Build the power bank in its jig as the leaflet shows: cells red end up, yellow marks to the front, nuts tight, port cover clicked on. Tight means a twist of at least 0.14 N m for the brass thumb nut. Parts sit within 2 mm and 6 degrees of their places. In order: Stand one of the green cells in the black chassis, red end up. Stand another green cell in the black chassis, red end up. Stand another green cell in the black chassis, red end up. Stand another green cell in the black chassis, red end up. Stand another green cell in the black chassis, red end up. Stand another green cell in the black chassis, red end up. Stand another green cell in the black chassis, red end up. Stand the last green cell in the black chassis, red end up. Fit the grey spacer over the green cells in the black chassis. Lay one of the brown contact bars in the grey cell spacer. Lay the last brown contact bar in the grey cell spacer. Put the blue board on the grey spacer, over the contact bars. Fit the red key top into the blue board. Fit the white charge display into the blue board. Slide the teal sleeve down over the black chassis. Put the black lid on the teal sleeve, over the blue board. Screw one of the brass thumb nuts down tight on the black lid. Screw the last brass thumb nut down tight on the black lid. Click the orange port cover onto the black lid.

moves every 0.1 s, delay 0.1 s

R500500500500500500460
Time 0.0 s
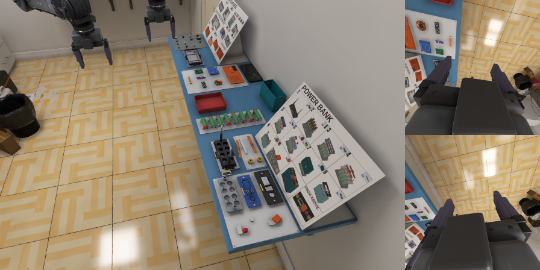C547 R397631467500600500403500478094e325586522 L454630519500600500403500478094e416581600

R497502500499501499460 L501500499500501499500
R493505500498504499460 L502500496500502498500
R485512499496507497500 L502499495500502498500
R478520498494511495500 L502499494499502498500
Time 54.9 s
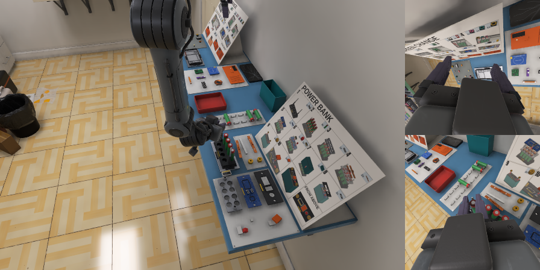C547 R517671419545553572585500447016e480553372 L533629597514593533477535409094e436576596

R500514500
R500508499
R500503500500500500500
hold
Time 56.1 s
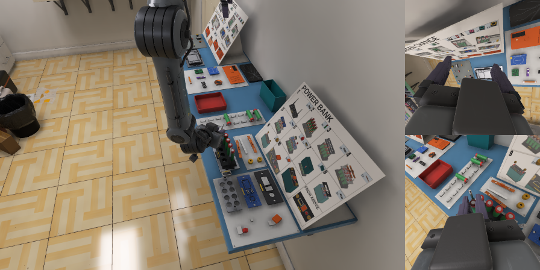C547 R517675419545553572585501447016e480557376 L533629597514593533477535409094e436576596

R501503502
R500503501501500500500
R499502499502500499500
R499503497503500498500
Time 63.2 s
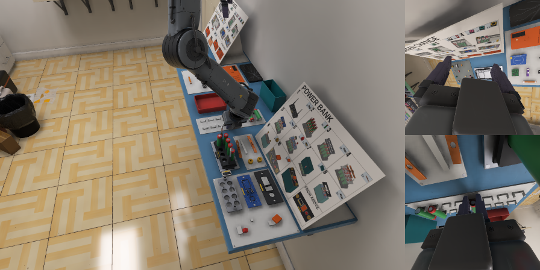C547 R529696448490589545402500478017e489579400 L533629597514593533477535409094e436576596

R500490499499499499500
R500480497496497496500e489489483
R500471495493494493500e483484476
R501463494487490488500e478479472
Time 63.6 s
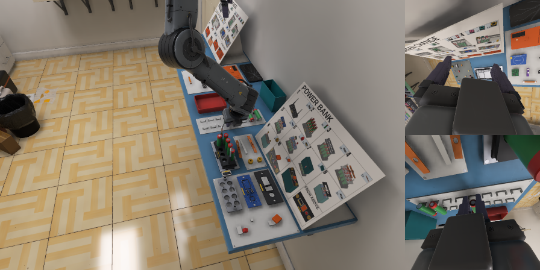C547 R530688447493592538404504473017e484575394 L533629597514593533477535409094e436576596

R502456493482487483500
R502452492480484480500
R502451489480483480500
R501456484483484481500
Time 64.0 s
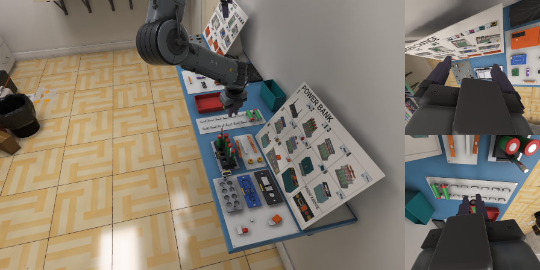C547 R530670444512598515414517452017e476562380 L533629597514593533477535409094e436577596

R500462479486486482500
R498468473488486483500
R495475465488486482500
R494481457487485481500
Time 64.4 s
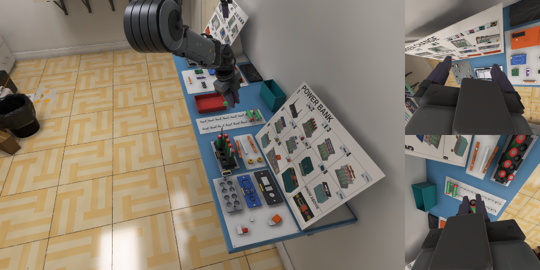C547 R530654434535594501433526430016e477547369 L533629597514593533477535409094e436577596

R492489451485485480500
R491497448482486478500
R489504450479486478500
R488511455478486478500
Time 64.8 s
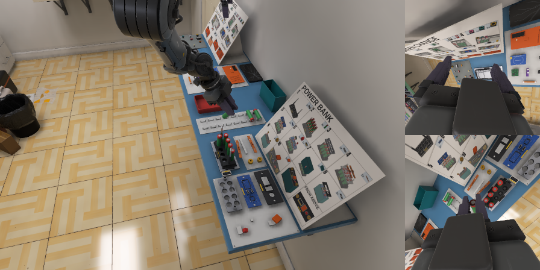C547 R525650411565575490461522410016e471543368 L533629597514593533477535409094e436577596

R490519463478487480500
R492527472481488482500
R495533483486491486500
R497535491491494492500
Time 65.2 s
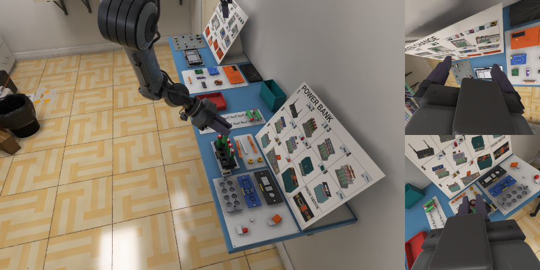C547 R522661398585551486482504402016e461557382 L533629597514593533477535409094e436576596

R499533496496497497500
R500528498
R500519500499500500500
R499512500
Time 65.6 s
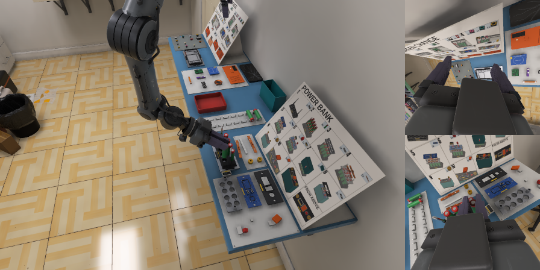C547 R522672397587548487484501401016e461568393 L533629597514593533477535409094e436576596

R499505500
hold
hold
hold
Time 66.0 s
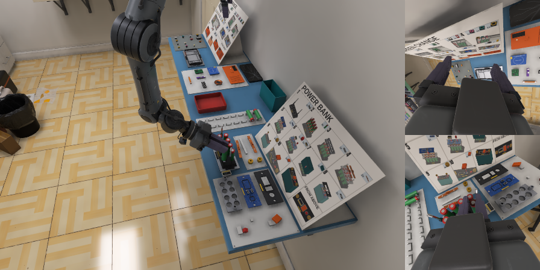C547 R521674397587548486484500401016e461568394 L533629597514593533477535409094e436576596

R500500500
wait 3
R501501500
R501502499
R502503499
R503504499
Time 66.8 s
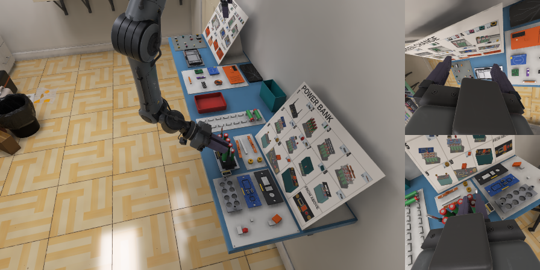C547 R522675397587548486484500401016e461569395 L533629597514593533477535409094e436576596

R502503500
R499503500
R498505500
R499505500499500499500
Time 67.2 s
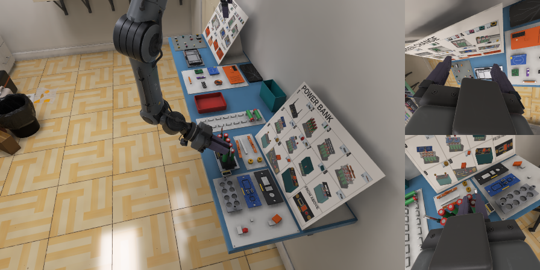C547 R522677397587548486485500401016e461571397 L533629597514593533477535409094e436576596

R499504500
hold
hold
R500500500
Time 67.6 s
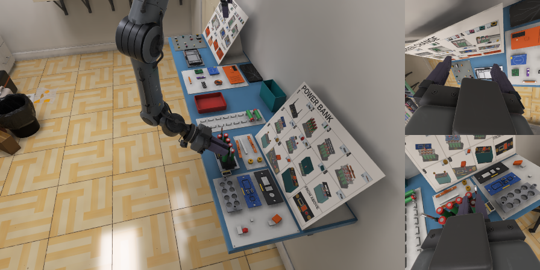C547 R522678397587547486484499401016e461572399 L533629597514593533477535409094e436576596

hold
R500500500500500500514
R500500500500500500506
hold
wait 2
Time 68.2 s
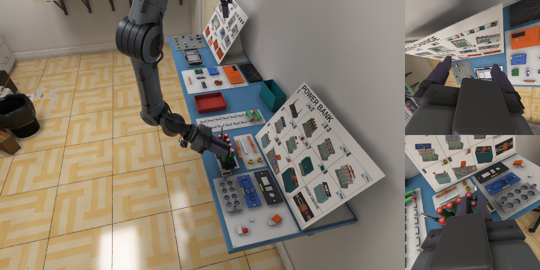C547 R522678397587547486484499401022e461572399 L533629597514593533477535409094e436576596

hold
R500498500
R499494500
R499488500500500500505
R500480500
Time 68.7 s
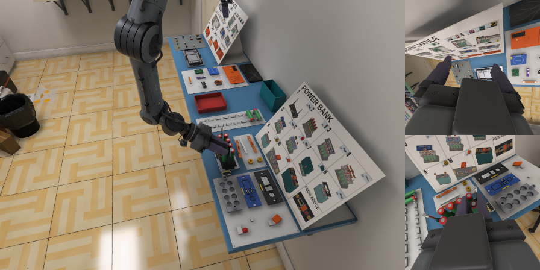C547 R522674397587547486484499401022e461570396 L533629597514593533477535409094e436577596

R502475501501501501500
R505475506504503503500
R510480514509506507505
R516488523516511512497
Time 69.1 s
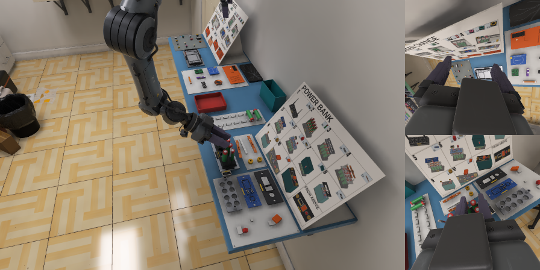C547 R525664402582556485477508403027e461560384 L533629597514593533477535409094e436577596

R520494530522514516500
R522498535526515518500
R524500537526514518507
R529501538525512518500
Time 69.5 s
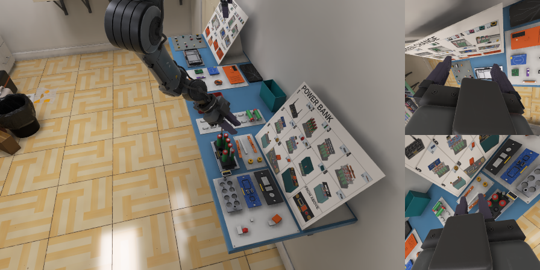C547 R535664417561579494451532419024e468553376 L533629597514593533477535409094e436576596

R533502538523510517500e532497489
R535503537519509516500
R533508539517510518500
R528514540516513521500
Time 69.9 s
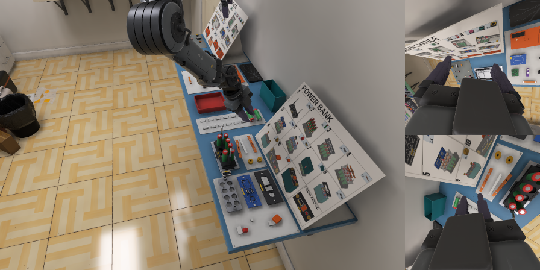C547 R549666434539592510430537438024e480557375 L533629597514593533477535409094e436576596

R522520540515517524500
R515529538515520526500
R509535534514520525500
R505536526513517520500
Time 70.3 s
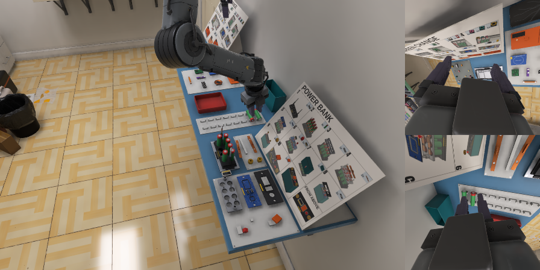C547 R555679449510597523407517468024e490575393 L533629597514593533477536409094e436576596

R503531518511512514500
R501523510507507509500
R502513505504503504500
hold
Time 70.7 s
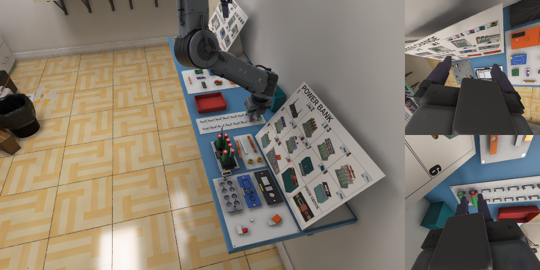C547 R556687453502595532403509478024e497581404 L533629597514593533477535409094e436576596

hold
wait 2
R500501500
hold
R500500500
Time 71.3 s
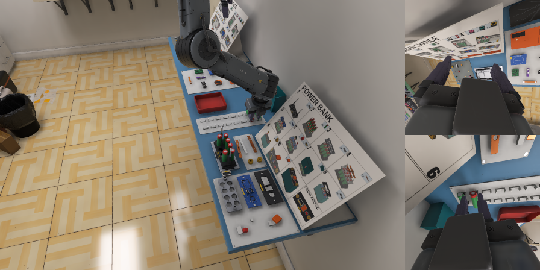C547 R556688453501595532403509478024e497581404 L533629597514593533477535409094e436576596

hold
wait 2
R500505500
R501511499
R501516500
